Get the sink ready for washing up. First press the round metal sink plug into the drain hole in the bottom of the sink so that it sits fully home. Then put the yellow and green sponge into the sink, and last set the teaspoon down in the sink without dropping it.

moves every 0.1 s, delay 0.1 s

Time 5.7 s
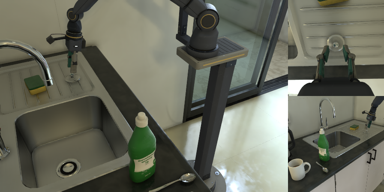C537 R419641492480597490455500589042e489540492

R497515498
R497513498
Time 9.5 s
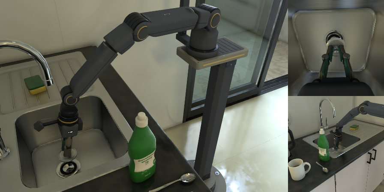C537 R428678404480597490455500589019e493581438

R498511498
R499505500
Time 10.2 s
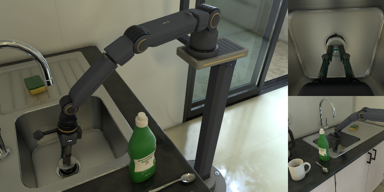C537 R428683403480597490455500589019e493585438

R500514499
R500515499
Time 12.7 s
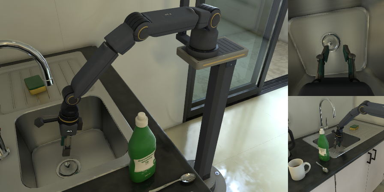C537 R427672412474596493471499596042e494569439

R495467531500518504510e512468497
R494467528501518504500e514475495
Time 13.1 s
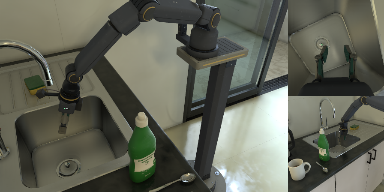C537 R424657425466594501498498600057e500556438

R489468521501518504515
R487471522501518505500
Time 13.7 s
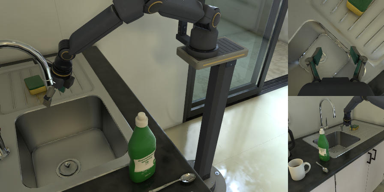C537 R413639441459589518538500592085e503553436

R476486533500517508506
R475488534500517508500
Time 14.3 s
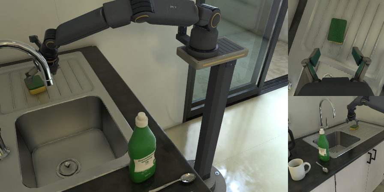C537 R395634464452582533568511572091e493564443

R477520523500505503500
R484518514500502502500
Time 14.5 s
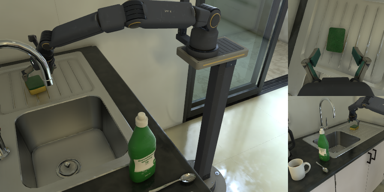C537 R390638469452581535571512569091e488570447

R491512507
R496506502
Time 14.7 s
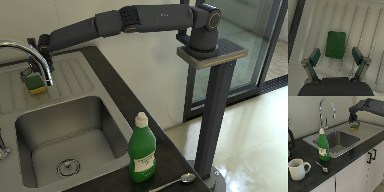C537 R387641471452580535572513569091e486574450

hold
hold
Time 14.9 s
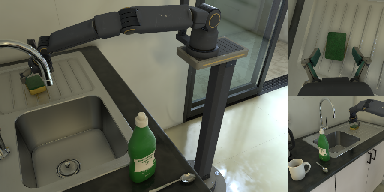C537 R387641471452580535571513569091e486574450

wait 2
R499503501
R496506502
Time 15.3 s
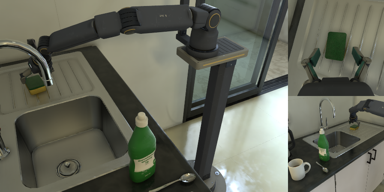C537 R387641471452580535571513569091e486574450

R493509503500499500500
R493512504500498500500
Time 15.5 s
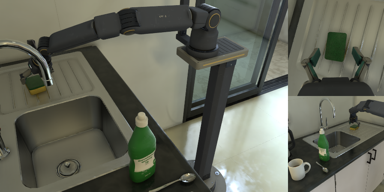C537 R386643472451580535571513569091e485577452

R494511504
R495509503500499500460
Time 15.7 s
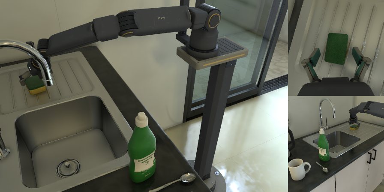C537 R384646473451580534570513570091e484580454

R497505502500500500460
R498502501500500500460
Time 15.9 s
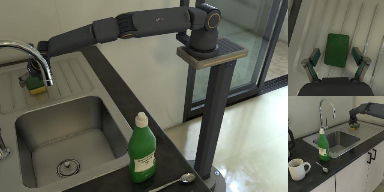C537 R383647473451580534570513570091e483581455

R499500501
R500500500500500500460
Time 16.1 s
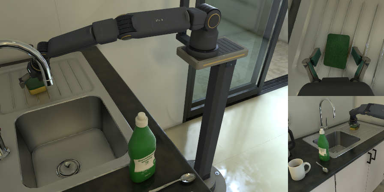C537 R383648473451580534570513570083e483581455

R500500499500500500466
hold
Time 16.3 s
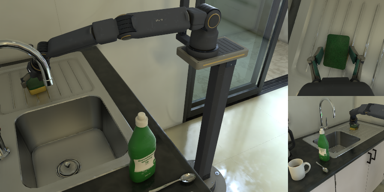C537 R383648473451580534570513570066e483582455

hold
hold
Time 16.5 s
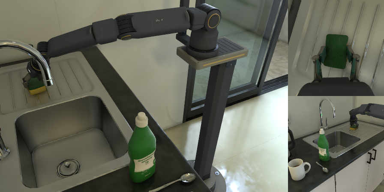C537 R383648473451580534570513570052e483581455

hold
hold
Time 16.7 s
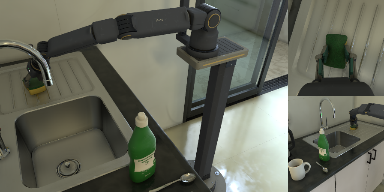C537 R383647473451580534570513570047e483581455

R500497500
R502491499
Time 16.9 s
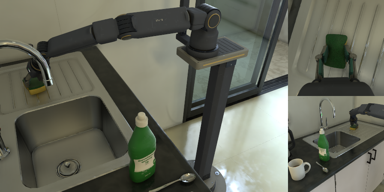C537 R383647473451580534570513570046e483581455

R507482494
R513476487
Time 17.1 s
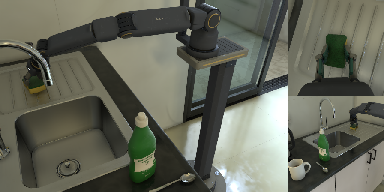C537 R384643472451580534570513570046e484577453

R523479478500500501500
R531486471
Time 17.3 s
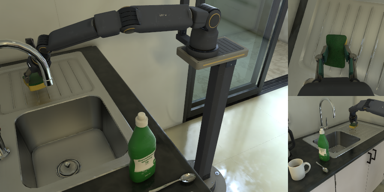C537 R389638468450580534570514570046e489570446

R535491467e531480463
R536495466
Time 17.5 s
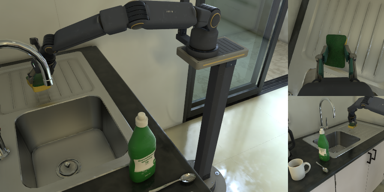C537 R397636460450580534569514571046e496565438

R535499466500500500500
R534500465
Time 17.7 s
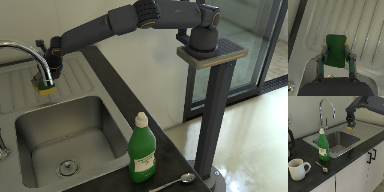C537 R405636453449579533569514571046e503562432

R534502464
R534504464
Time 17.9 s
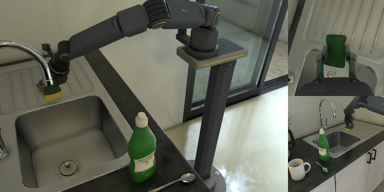C537 R413636445449579533569514571046e510561426

R532510464
R530516465
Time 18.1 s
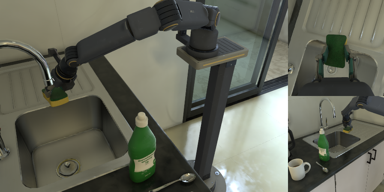C537 R420638437449579533569514571046e517561421

R527523467
R524531471
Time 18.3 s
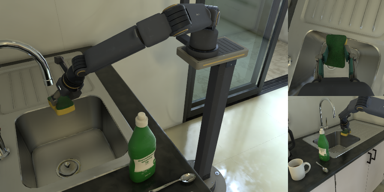C537 R427643430450579534569514571046e522565417

R518538478
R513543486
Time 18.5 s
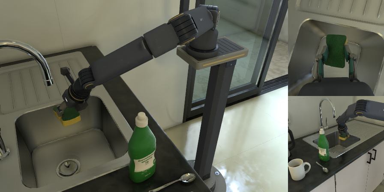C537 R431651425450579534570514571046e525571415

R506546496
R501547506500500499500
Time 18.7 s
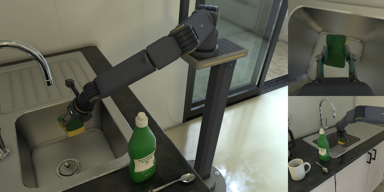C537 R433661423450579534570514571046e525578414

R498548511
R497546512
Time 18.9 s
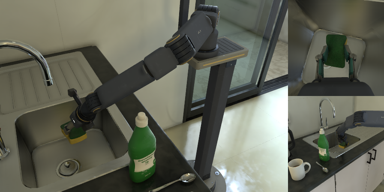C537 R432672426450580535570513570046e522586415

R497539509
R499533505
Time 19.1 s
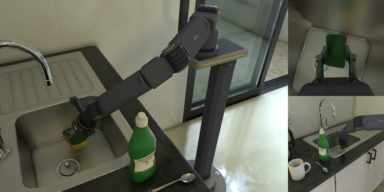C537 R432681428450580535570513570046e520592416

R499523503
R499514501500500500532
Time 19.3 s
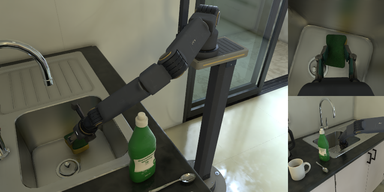C537 R431687429450580534570513570046e519597417

R500507500
R500503500
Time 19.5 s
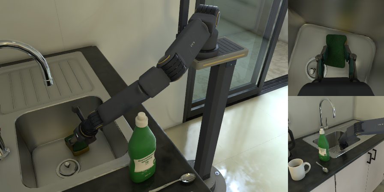C537 R431689429450580535570513570046e519599418

hold
R500501500
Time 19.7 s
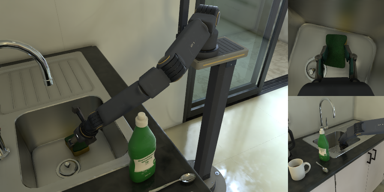C537 R431689429450580535570513570054e519599418

hold
hold
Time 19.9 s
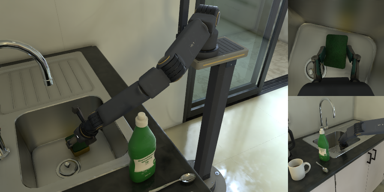C537 R431689429450580534570513570068e519599418

hold
hold
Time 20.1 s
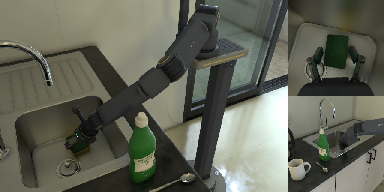C537 R431689429450580534570513570078e519599418

hold
R500495500
R501488499
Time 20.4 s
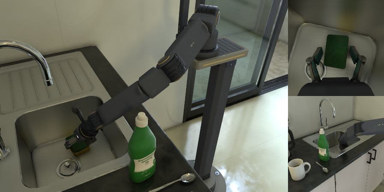C537 R431689429451580535570513570078e519598418

R503477496500499498500
R505467492500497497500
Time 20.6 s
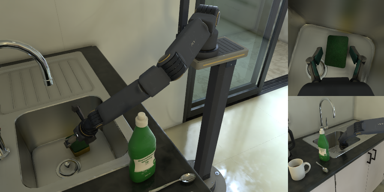C537 R432685428451580534570513571078e519593416

R508460486500495496500
R512457481500493495500e513460494
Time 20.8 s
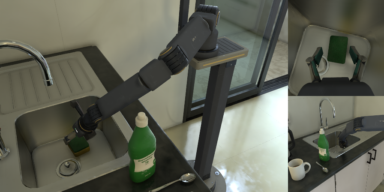C537 R433677426452581532568511573078e521584415

R516457478500492494500
R520459477501491494496
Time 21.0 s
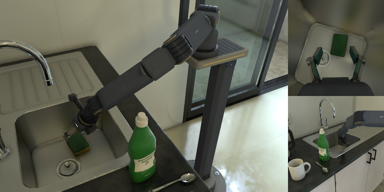C537 R436667422453583529563509577078e525575414

R526463479501490494500
R533467481500490494491
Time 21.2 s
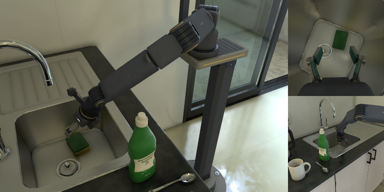C537 R441658417455585526558506581078e529566414

R539472483500489494500
R543477486501489494488
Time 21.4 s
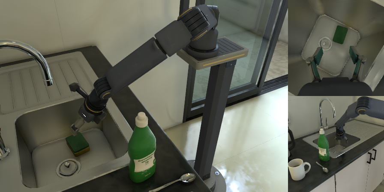C537 R449651413456587522551504586073e536557415

R546481489501489495500
R548484490501489496494e528466511
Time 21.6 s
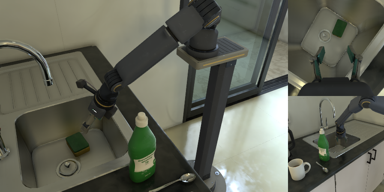C537 R459646410458589519543501590064e543549417

R549486489500490496500e523465516
R549487487500489496491e520467518
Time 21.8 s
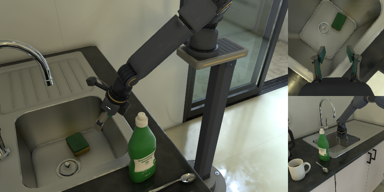C537 R470643408459590516535500594059e548541420

R548489485501489496500e517471519
R547490484500489497491e511474520
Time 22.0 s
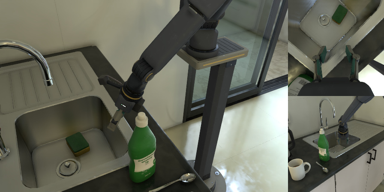C537 R481640405460591512527499596053e552534425

R548490482500489497500e506476521
R547491479500488497492e503480519
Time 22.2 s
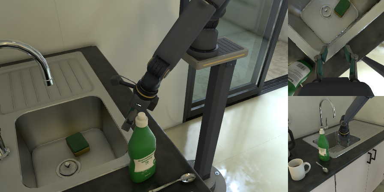C537 R492637402461592508518499598046e554529429

R545492476500488497500e502486514
R543493472500488497494e501491510
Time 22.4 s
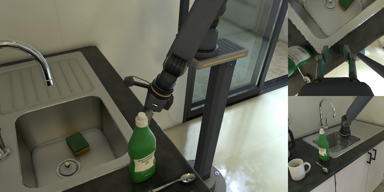C537 R502635397462592505508498600041e555525433

R539493467500487497500e497496505
R533493462500486498500e491500501
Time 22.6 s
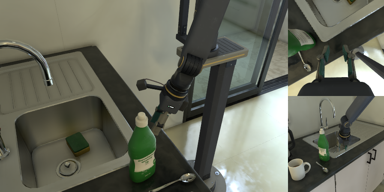C537 R512634391464593501499498600037e555524434

R524493456499485498500e485506495
R516495452499486498500e481512490
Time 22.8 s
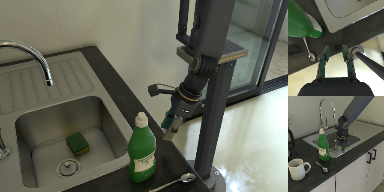C537 R519632382465594497487498599037e552526433

R508501451499487499500e483519483
R501509454499488499500
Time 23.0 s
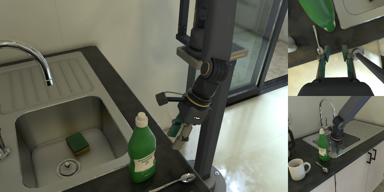C537 R522631371466594493477499597037e548530429

R496519465499491499500
R493525477499494500500
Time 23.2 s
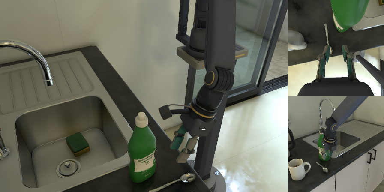C537 R522634361468594490469499595037e546536424

R493522488
R494515495499499500500
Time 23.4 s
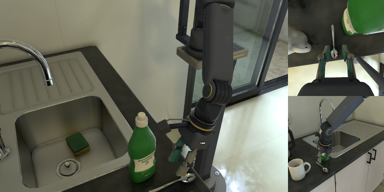C537 R521639357468594489466499594037e545540421

hold
R498502500
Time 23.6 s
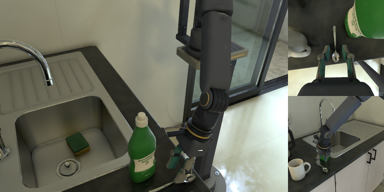C537 R520642356468594489465500594037e544541421

hold
hold
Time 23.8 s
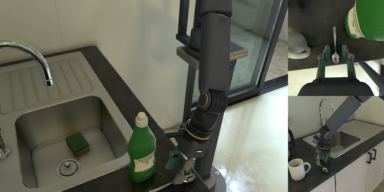C537 R519642356468594488465500594037e544541421

R499503499500500500496
R498506498500500500493
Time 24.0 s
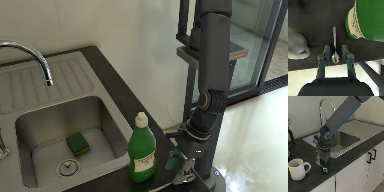C537 R519642356468594488465500594037e544542420

R496511498
R495514497
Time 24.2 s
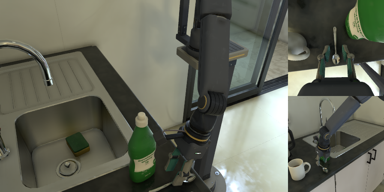C537 R519644356468594488465500594037e544544419

R495513497
R497509498500501500464
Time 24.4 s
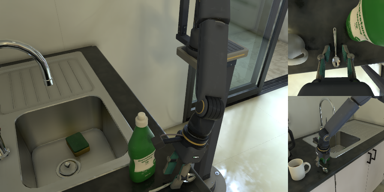C537 R518647355468594488465500594033e543546418

R498505499
R499503500
